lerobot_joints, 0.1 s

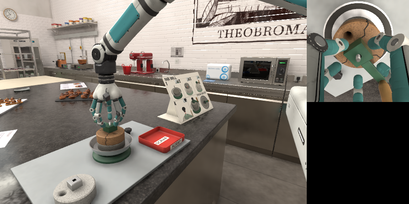R joints 0 53 73 0 54 10, 719 -3 156, 0 0 -100, 99 -17 0, 65, tips 0 -37 147, 37 -12 147, 25 34 147, -25 35 147, -37 -12 147. Torso joints 867. Camera 229 457 411, 51 -82 -27, -85 -53 -1
{"j1.pos": 0.3, "j2.pos": 53.2, "j3.pos": 72.8, "j4.pos": -0.2, "j5.pos": 53.9, "j6.pos": 9.5, "grip.pos": 41, "thumb_x.pos": 0.0, "thumb_y.pos": -37.1, "thumb_z.pos": 146.6, "index_x.pos": 36.9, "index_y.pos": -12.2, "index_z.pos": 147.0, "middle_x.pos": 25.1, "middle_y.pos": 34.4, "middle_z.pos": 146.9, "ring_x.pos": -24.7, "ring_y.pos": 34.6, "ring_z.pos": 147.2, "little_x.pos": -36.6, "little_y.pos": -11.6, "little_z.pos": 146.9, "t1.pos": 867.3}

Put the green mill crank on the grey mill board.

{"j1.pos": 0.3, "j2.pos": 53.7, "j3.pos": 72.7, "j4.pos": -0.2, "j5.pos": 53.6, "j6.pos": 9.2, "grip.pos": 41, "thumb_x.pos": 0.0, "thumb_y.pos": -37.6, "thumb_z.pos": 146.6, "index_x.pos": 36.3, "index_y.pos": -12.3, "index_z.pos": 146.9, "middle_x.pos": 25.3, "middle_y.pos": 34.5, "middle_z.pos": 146.9, "ring_x.pos": -24.7, "ring_y.pos": 34.8, "ring_z.pos": 147.1, "little_x.pos": -37.1, "little_y.pos": -11.3, "little_z.pos": 146.7, "t1.pos": 867.3}
